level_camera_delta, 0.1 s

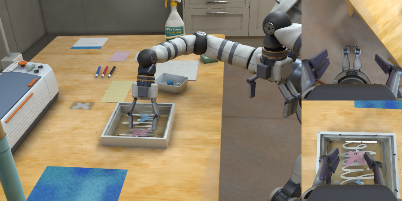R -84 726 1138, -14 89 -44, -98 -6 18, 72. L 289 556 930, 0 100 0, -57 0 82, 120. Camera 773, -4 48 87, 100 8 0

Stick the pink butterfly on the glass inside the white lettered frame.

R501499500503500499500 L500500500
